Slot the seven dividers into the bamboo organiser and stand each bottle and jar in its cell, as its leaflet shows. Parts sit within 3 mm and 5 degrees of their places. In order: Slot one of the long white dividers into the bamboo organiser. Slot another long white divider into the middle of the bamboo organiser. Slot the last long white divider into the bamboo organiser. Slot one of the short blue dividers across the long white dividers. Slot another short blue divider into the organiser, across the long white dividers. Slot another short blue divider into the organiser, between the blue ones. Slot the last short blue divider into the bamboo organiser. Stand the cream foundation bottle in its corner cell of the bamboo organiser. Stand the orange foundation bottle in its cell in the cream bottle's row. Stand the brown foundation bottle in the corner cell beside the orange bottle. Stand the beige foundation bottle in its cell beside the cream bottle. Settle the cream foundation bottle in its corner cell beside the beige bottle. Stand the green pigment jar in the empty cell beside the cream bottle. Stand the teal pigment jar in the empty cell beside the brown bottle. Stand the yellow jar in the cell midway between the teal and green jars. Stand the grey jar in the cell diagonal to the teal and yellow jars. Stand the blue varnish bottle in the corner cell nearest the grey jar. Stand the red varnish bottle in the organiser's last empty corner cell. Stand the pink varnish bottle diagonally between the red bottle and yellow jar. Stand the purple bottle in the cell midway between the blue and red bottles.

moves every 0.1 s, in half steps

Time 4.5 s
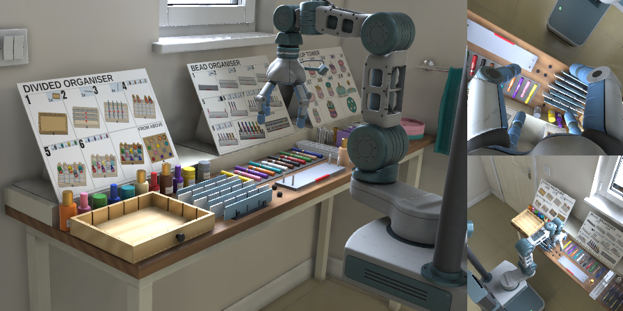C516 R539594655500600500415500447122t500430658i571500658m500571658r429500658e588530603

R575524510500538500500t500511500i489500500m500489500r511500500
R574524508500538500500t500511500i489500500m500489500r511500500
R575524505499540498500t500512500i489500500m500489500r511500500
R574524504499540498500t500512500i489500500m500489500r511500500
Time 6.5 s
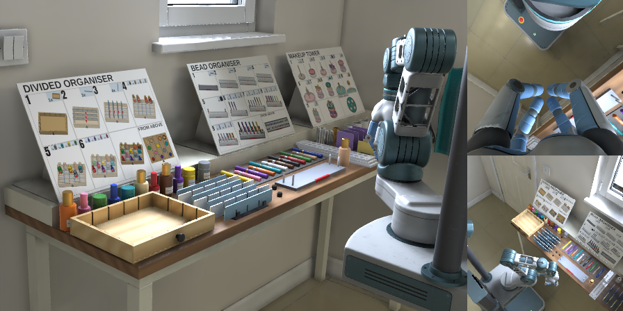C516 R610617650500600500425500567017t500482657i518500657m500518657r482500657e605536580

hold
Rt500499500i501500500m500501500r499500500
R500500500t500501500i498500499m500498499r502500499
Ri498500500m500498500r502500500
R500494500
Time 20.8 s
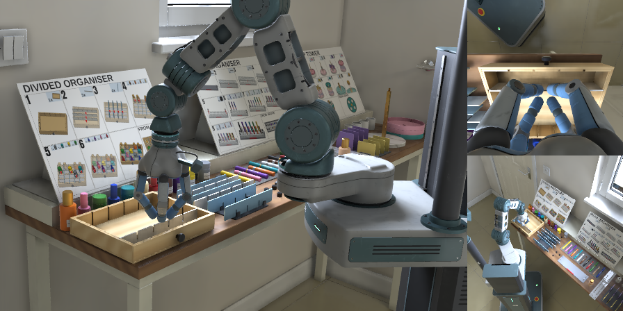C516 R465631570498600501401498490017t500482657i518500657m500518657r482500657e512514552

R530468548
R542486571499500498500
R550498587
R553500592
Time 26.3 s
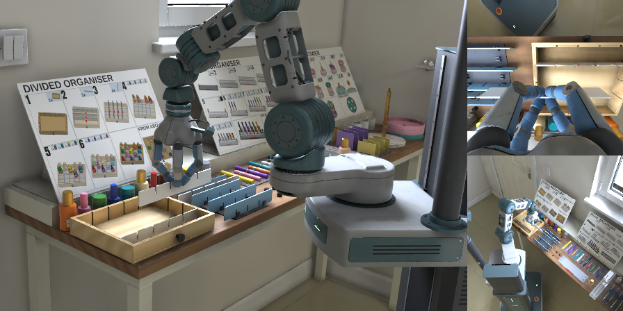C516 R468621593501600501401501490006t500487656i512500656m500512656r488500656e516512561

R429500422
R439506432
R458522450
R472530469
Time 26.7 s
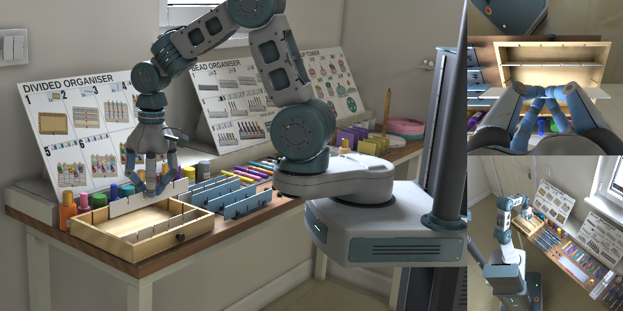C516 R456624578501600501401501490006t500487656i512500656m500512656r488500656e509515557

R488528486
R496518497
hold
hold
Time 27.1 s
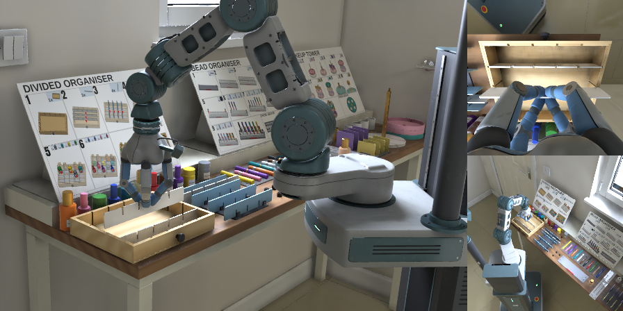C516 R454628576501600500401501490006t500487656i512500656m500512656r488500656e506517557

hold
R500500500
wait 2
R502500499502500499500
R502502499504500498500
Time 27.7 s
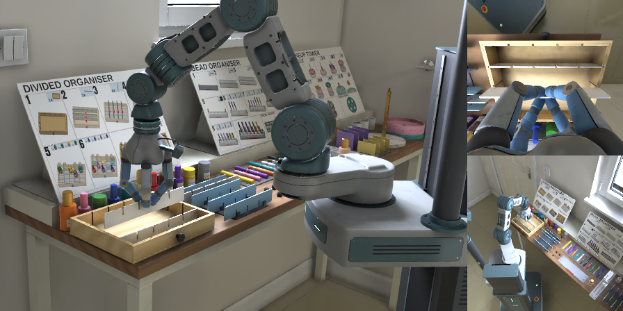C516 R455628576501600501401501490006t500487656i512500656m500512656r488500656e506517557

R502508499
R500512500502500499500
R500510500
R498504496
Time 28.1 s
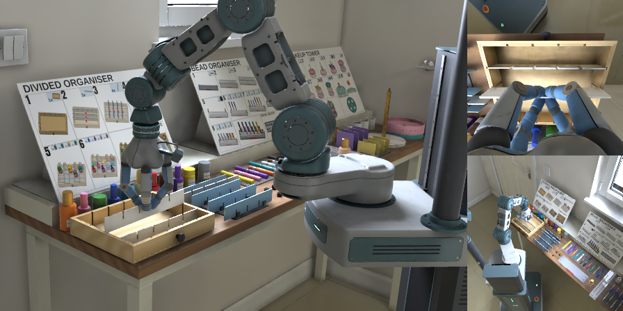C516 R455630576501600502401502490006t500487656i512500656m500512656r488500656e505517556

R498506496
R500510500499500503500
R501514502500500504500
R503516501500500504500
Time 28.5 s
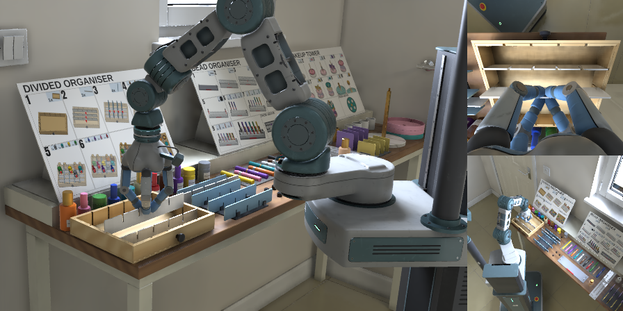C516 R455632576499600502401500490006t500488656i512500656m500512656r488500656e505518557

R502518499500500504500
R503520501
R503520501499500503500
R500520500
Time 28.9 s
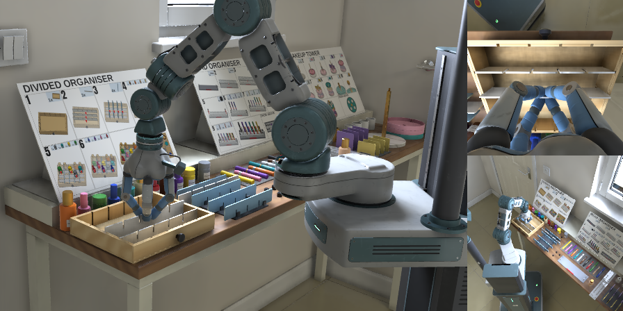C516 R455637576497600502401497490006t500488656i512500656m500512656r488500656e503519558

R500516500
R500512500
hold
hold
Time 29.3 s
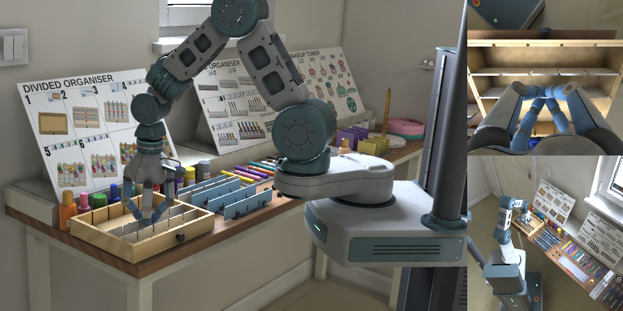C516 R455638576497600502401497490006t500488656i512500656m500512656r488500656e502520558

hold
Rt500503498i494499497m500495497r505499497
Rt500499500i501500500m500501500r499500500
R500498500t500498500i502500500m500502500r498500500
Rt500497500i503500500m500502500r497500500
R500496500t500498500r498500500
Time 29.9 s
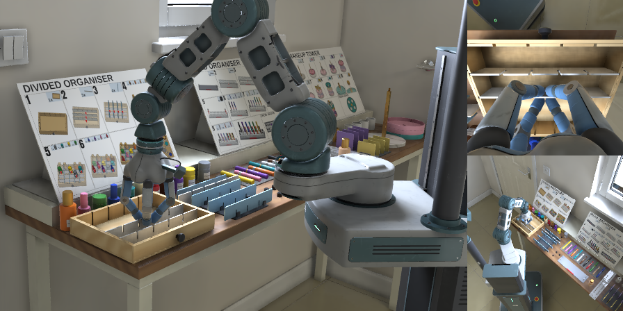C516 R455638576497600502401497490011t500485656i515500657m500515657r485500656e502520558

R500494500m500501500
hold
hold
hold
R500488500
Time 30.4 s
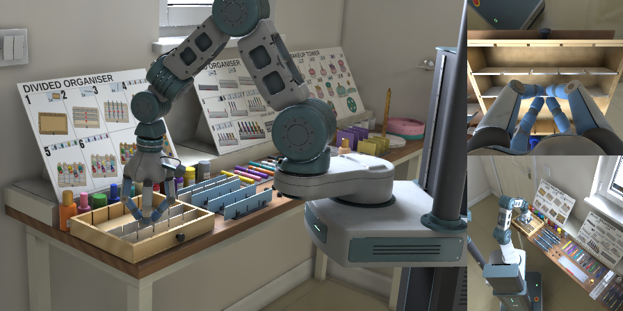C516 R455638576497600502401497490012t500484656i516500657m500515657r485500656e503519558

R501474502
R506460511i501500500m500502500r499500500
R513454525499500498500t500498501i502500501r498500501
R528468549m500502501
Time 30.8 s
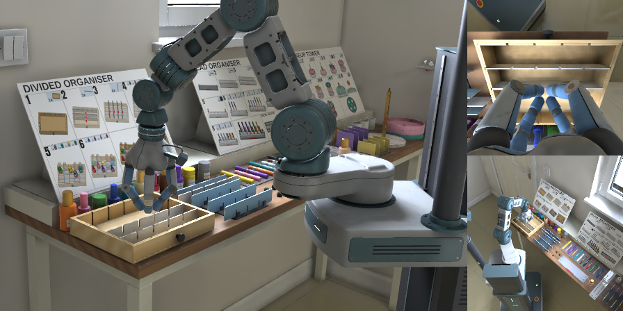C516 R456630578497600501401498490013t500484656i516500657m500516657r484500657e507516558

R540486572m500502501r498500501
R549498587499500498500
R552500595i501500500e513500541
R555500595499500498500
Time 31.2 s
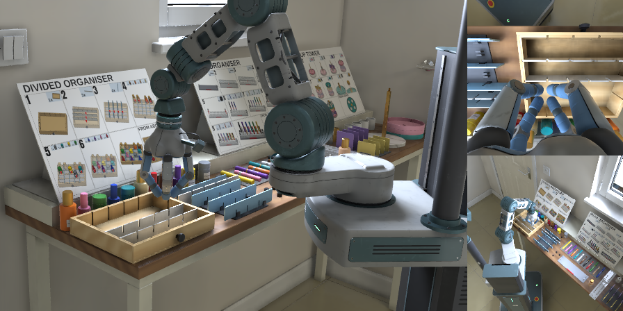C516 R465628596498600501401498490016t500483657i517500657m500518658r482500657e511515566

R554500594
R553500596
R553502596501500497500
R553502592
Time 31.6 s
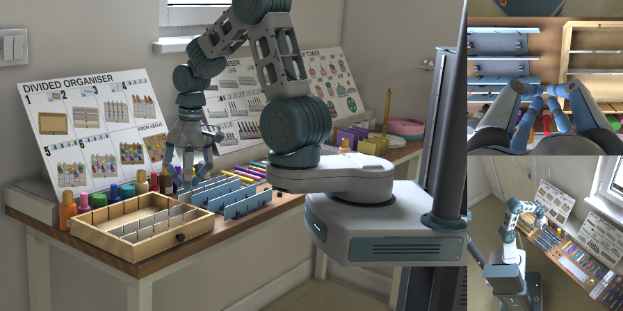C516 R477628617499600500401499489016t500483657i518500657m500518658r482500657e513515577

R549504589499500498500
R542508575
R533514557
R520514534
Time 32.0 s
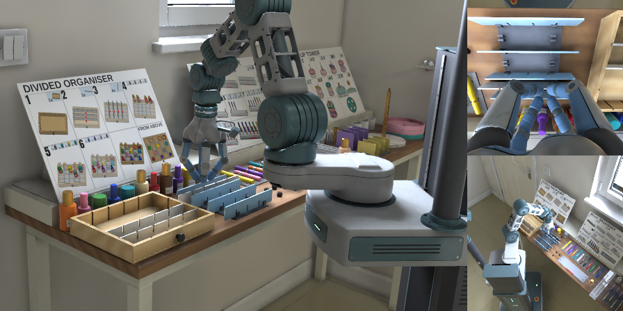C516 R485630633500600499401500489016t500483657i518500657m500518658r482500657e515516588

R510514519
hold
R501502502
hold
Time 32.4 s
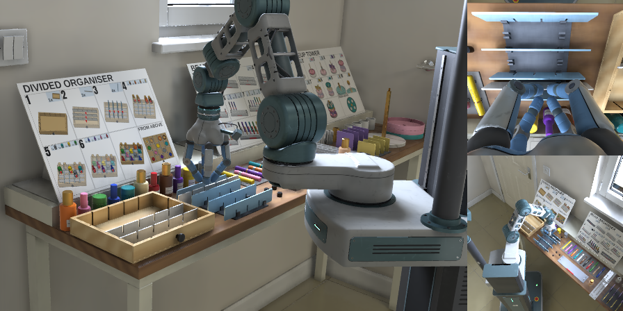C516 R487632635500600500401500489016t500483657i518500657m500518658r482500657e514517591

hold
hold
R506506506
R511512512
R515520515
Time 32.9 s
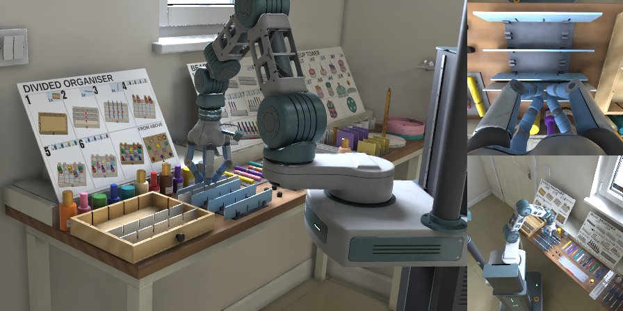C516 R488633637500600500401500489016t500483657i518500657m500518658r482500657e514518592

R511526512
R506526506
R501520502
hold
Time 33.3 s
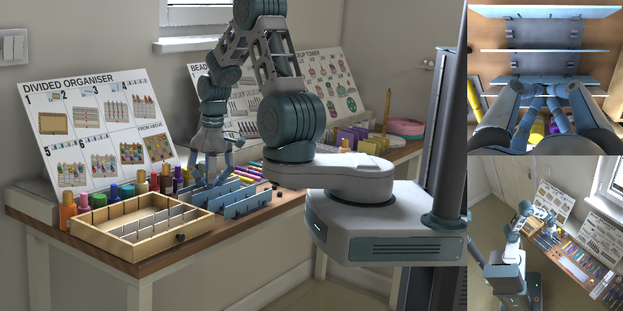C516 R489638638500600500401500489016t500483657i518500657m500518658r482500657e513520596

R502502499
hold
hold
Rt500502500i497500500m500496500r504500500
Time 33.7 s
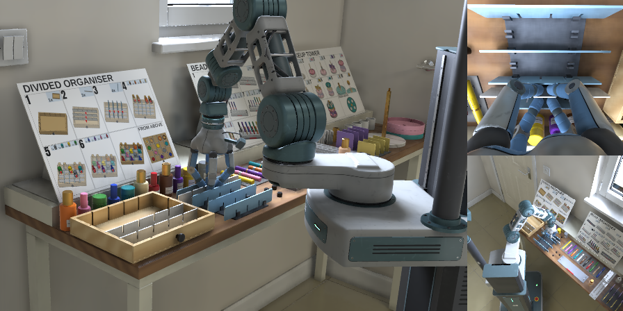C516 R489639638500600500401500489016t500483657i518500657m500518658r482500657e513520596

Rt500504500i495500500m500495500r505500500
Rm500495500r505500500
Rt500504500i495500500m500494500r505500500
Rt500499500i499500499m500499499r501500499
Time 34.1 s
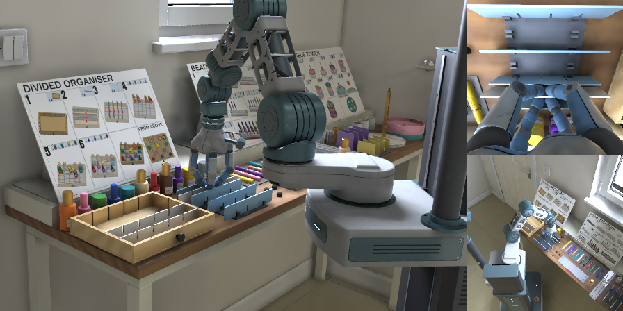C516 R489639638500600500401500489009t500486657i514500658m500514658r486500658e513520596

R500490500t500503498i495500497m500494497r506500497
R500476500t500506496i490500494m500490494r510500494
R500450500t500508496i487500493m500487493r513500493
R496428497
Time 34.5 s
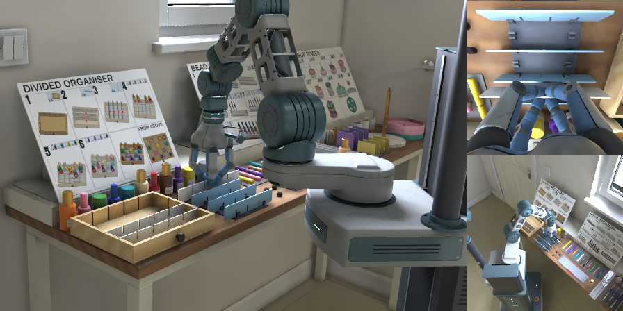C516 R489633638500600500401500489006t500487656i513500657m500512657r488500657e515518593

R484430483i489500494
R471446466499500498500
R452470444
R436488425
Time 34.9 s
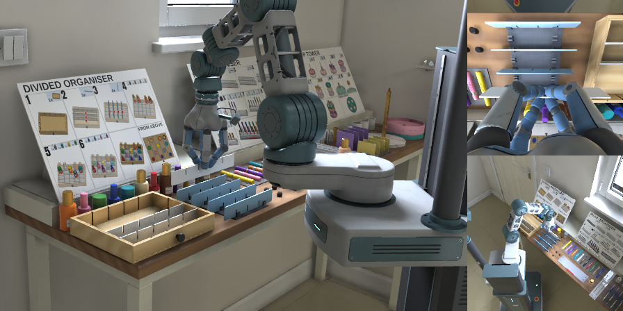C516 R484621631500600500401500490006t500487656i513500656m500512657r488500657e517514583

R428498416
R426500415
R426502415
R427502414
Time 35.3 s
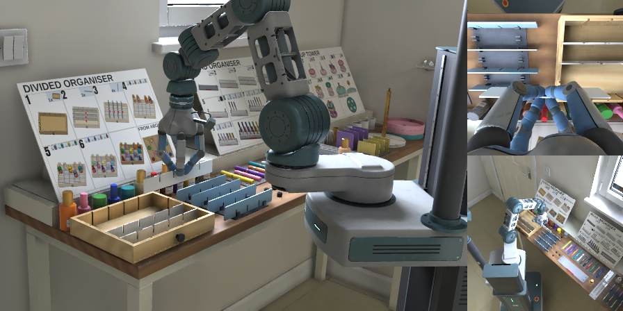C516 R468621613501600500401501490006t500487656i513500656m500512657r488500657e512514574

R427500414
R427498414
R429500418
R434502422
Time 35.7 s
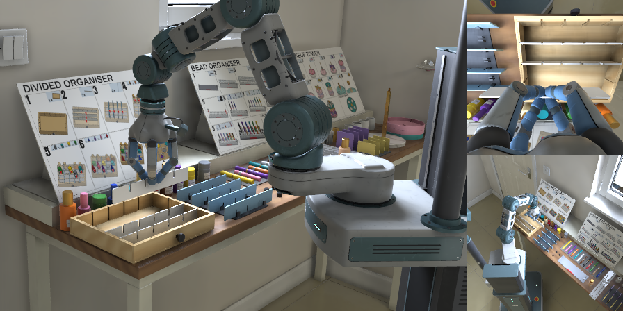C516 R453621594501600500401501490006t500487656i513500656m500512657r488500657e506516566

R448512439
R463526456
R479530477
R491524491
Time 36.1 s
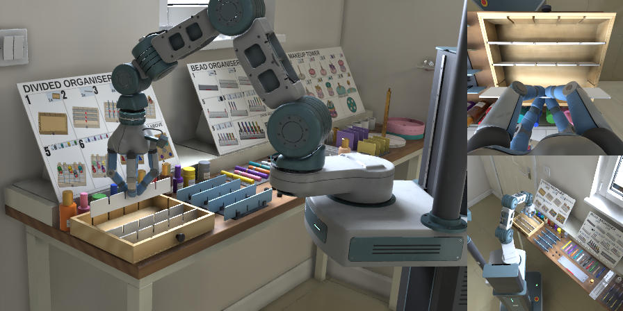C516 R445626584501600500401501489006t500487656i513500656m500512657r488500657e500520563

R500514500
hold
hold
hold
hold
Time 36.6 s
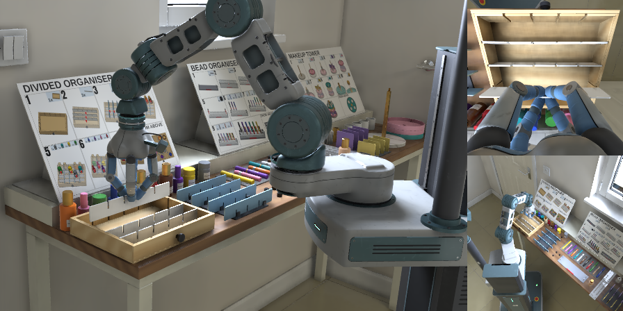C516 R445628584500600500401500489006t500487656i513500656m500512657r488500657e499520563

R501500502504500498500
R501502502505500497500
R500508500
R498512501501500497500
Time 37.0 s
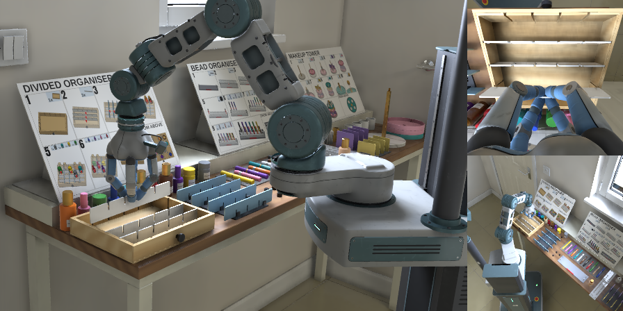C516 R445628584501600502401502489006t500487656i513500656m500512657r488500657e499521562

R497510499
R495506496
R498506496501500502500
R502510499500500504500
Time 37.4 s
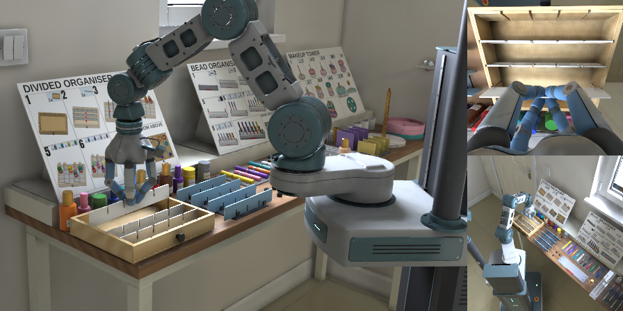C516 R445630584502600502401502490006t500487656i512500656m500512657r488500657e497522562

R503514501500500504500
R503516501500500504500
R503518501500500504500e501506497
R503518501500500504500
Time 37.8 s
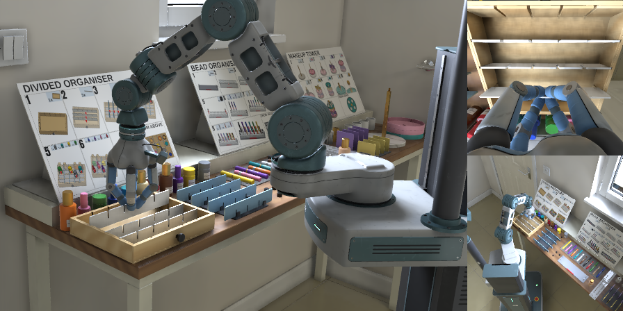C516 R445634584499600502401499489006t500487656i512500656m500512657r488500657e497522563

R502520499
R500522500
R500518500
R500510500
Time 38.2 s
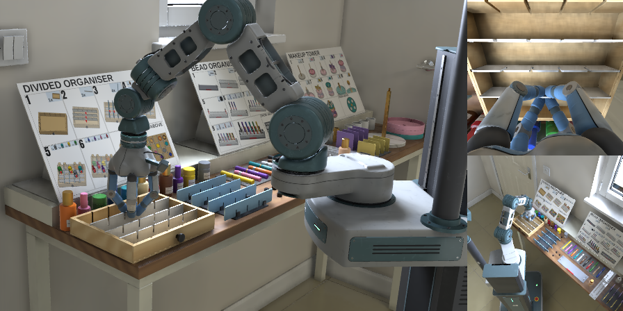C516 R445638584498600502401498489006t500487656i512500656m500512657r488500657e496524563

hold
R500502500
Ri490499495m500488493r512499494
hold
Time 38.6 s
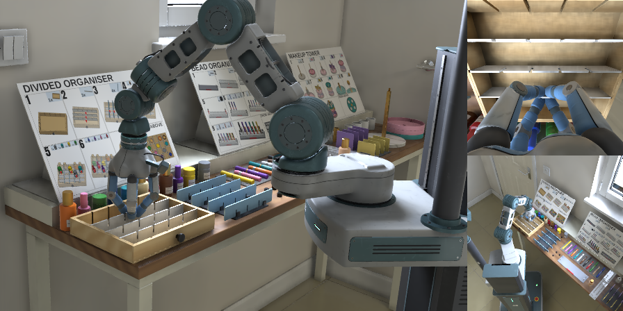C516 R445638584498600502401498489006t500487656i512500656m500512657r488500657e496524563

hold
R500500500t500503499i495499498m500494497r506499497
Rt500501500i500500499m500500501r499500500
R500498500t500498500i502500500m500502500r498500500
Rt500497500i503500500m500503500r497500500
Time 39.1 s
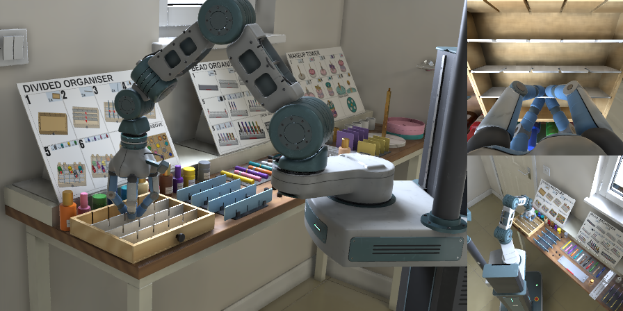C516 R445638584498600502401498489009t500486657i514500657m500514658r486500657e496524563

R500496500
R500494500
hold
Ri501500500m500502500r498500500
Rt500499500
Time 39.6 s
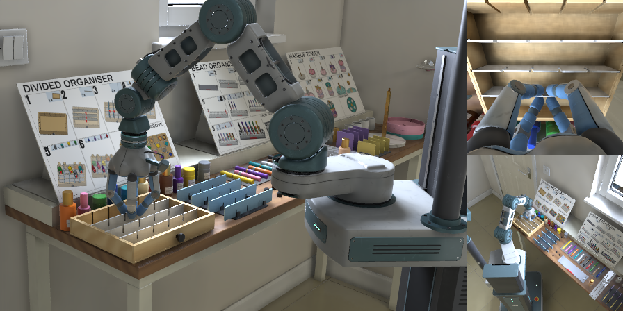C516 R445637584498600502401498489013t500484656i516500657m500516657r484500657e496524563

Ri502500500m500502500r498500500
R500498500t500498501i502500501m500502500r498500500
R500486500
R501474502
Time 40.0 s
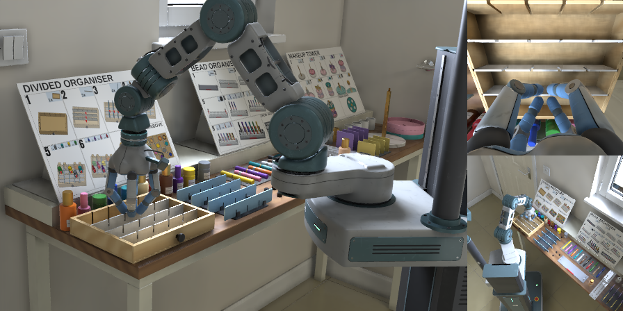C516 R445636584498600502401498489017t500482657i518500658m500518657r482500657e497523563

R513460507
R529456512
R557468522
R582488531499500498500
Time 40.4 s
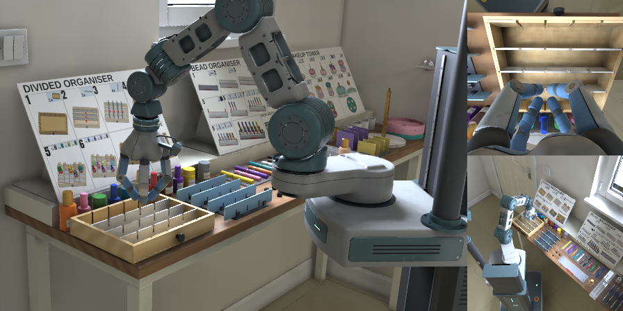C516 R454628588497600502401498489017t500482657i519500658m500518657r482500657e504518562

R598498539
R603500541498500496500
R606500541
R606500541
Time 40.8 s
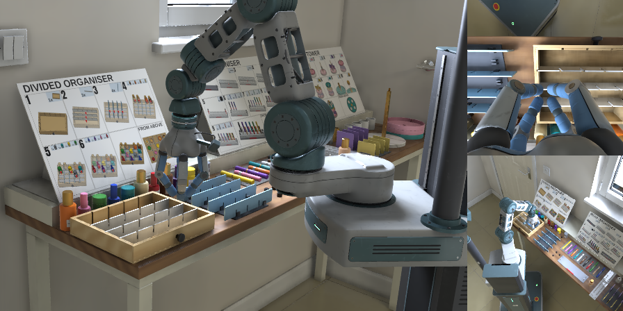C516 R476628597498600501401498489017t500482657i519500658m500518657r482500657e515513564

R607500541499502498500
R605500540498502496500
R602502539e532496501
R598504539e526504498
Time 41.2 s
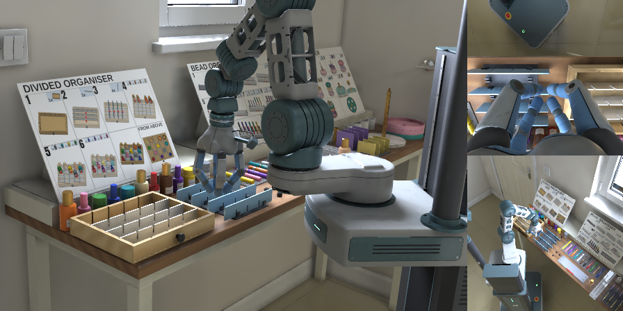C516 R498629606499600500401499490017t500482657i519500658m500518657r482500657e525510565

R584508530499500498500e520506503
R566512526e513506511
R541516517e506506515
R523514508e502506512
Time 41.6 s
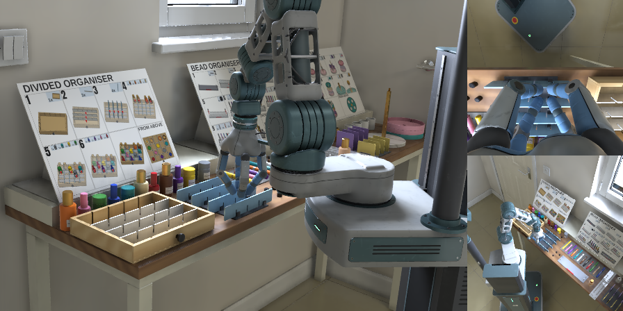C516 R510631611499600500401499490017t500482657i519500658m500518657r482500657e528511567

R508508503
hold
hold
R500500500
hold
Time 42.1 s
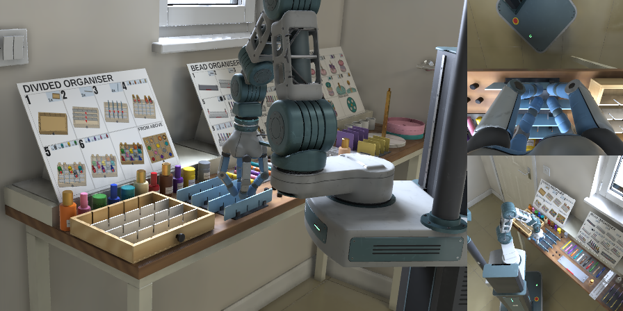C516 R510632611500600500401500490017t500482657i519500658m500518657r482500657e528511568

hold
hold
R506502508
R517504518
R529508534
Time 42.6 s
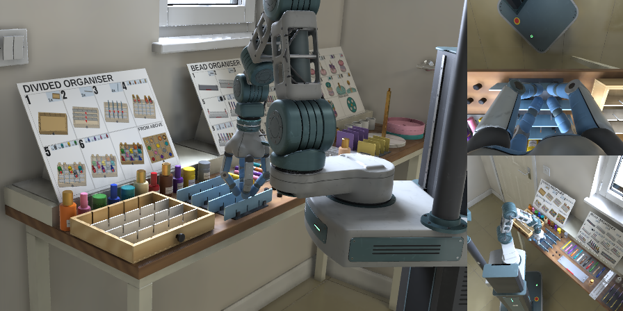C516 R513633614500600500401500490017t500482657i519500658m500518657r482500657e528512569

R536512542
R529518534499500498500
R518522522
R508522511
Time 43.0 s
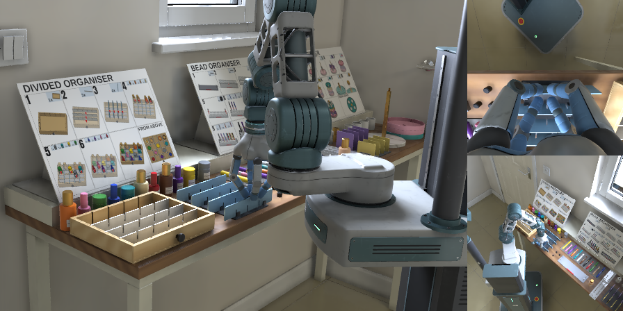C516 R518637620500600499401500490017t500482657i519500658m500518657r482500657e528513578

R504518503
R500510500
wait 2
R500500500
Rt500505500i494500500m500495500r504500500
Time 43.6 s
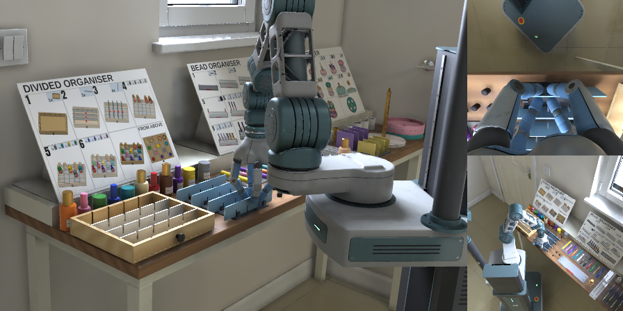C516 R518639620500600500401500490017t500482657i519500658m500518657r482500657e527514580

hold
Rt500505500r504500500
Rt500505500i494500500m500495500r504500500
R500498500t500501500i498500499m500499500r501500500
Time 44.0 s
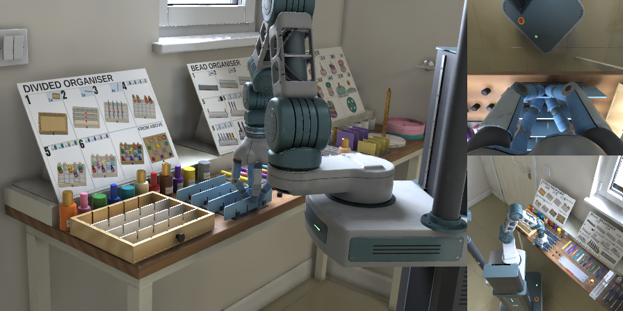C516 R518639620500600500401500490008t500487658i513500659m500514658r485500658e527514580

R500486500t500503498i494500497m500494497r505500498
R500472500t500506496i489500494m500489494r510500495
R499446498t500509495i486500492m500486492r513500493
R496428497500498500500t500508496m500488493
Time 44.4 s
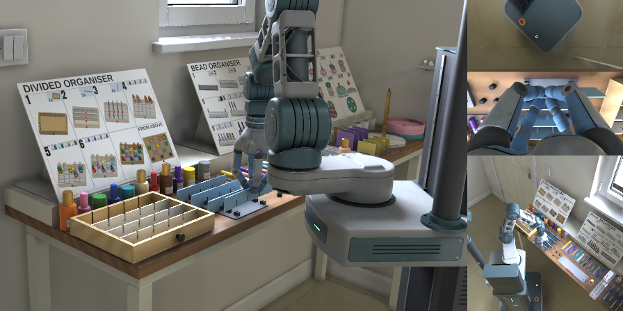C516 R518630620500600500401500490006t500488657i512500657m500513657r487500657e529512575

R483432489500490500500r511500494
R465452478500480500500i488500493
R448474466500470500500
R436490459498464501500
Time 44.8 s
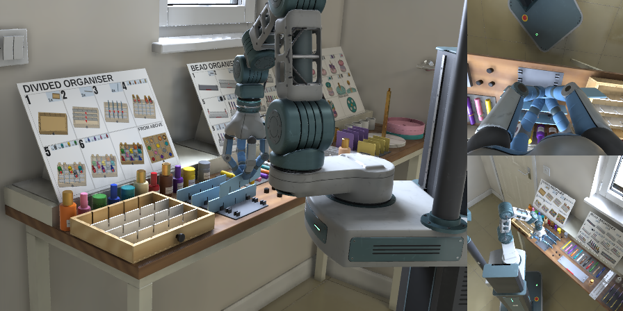C516 R510621614500600501404500473005t500488657i512500657m500513657r487500657e530510563

R432498457498462501500
R431500455500462500500
R430500453500462500500
R430500453500462500500
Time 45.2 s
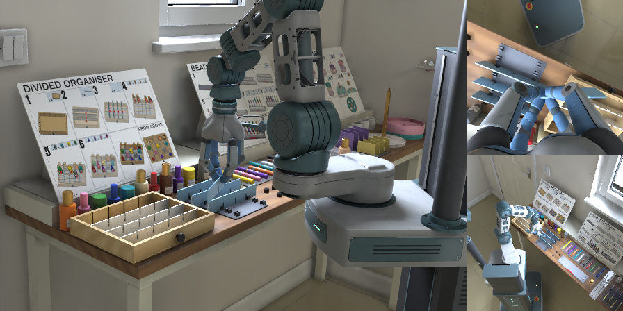C516 R495621604500600500415501447005t500488657i512500657m500513657r487500657e528510559

R431500455500462500500
R431500455498462501500
R431500455498460501500
R432500457498460501500
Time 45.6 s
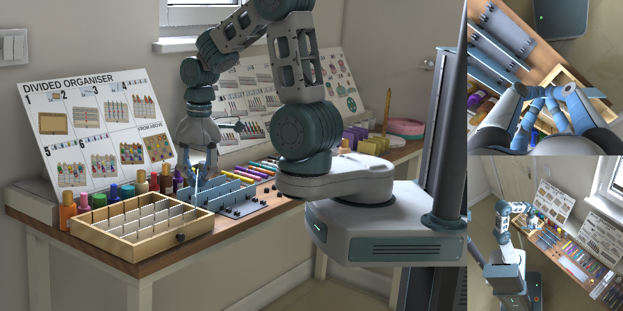C516 R480621595501600500434501425005t500488657i512500657m500513657r487500657e523511557

R431500455501462502500
R429500456501462502500
R431500455500462500500
R431500455498462501500e467516488
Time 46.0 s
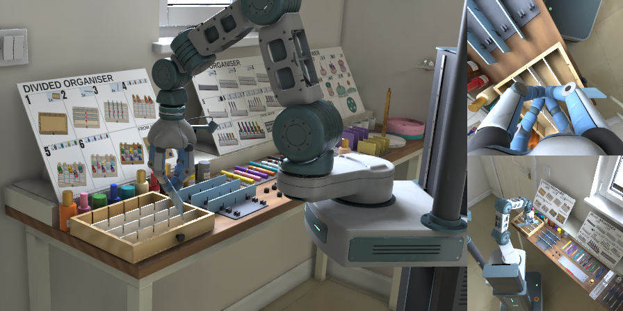C516 R466621585501600500457501410005t500488657i512500657m500513657r487500657e517513556

R431500455499462503500
R431500455501462502500
R432500457500462500500
R430500458498462501500
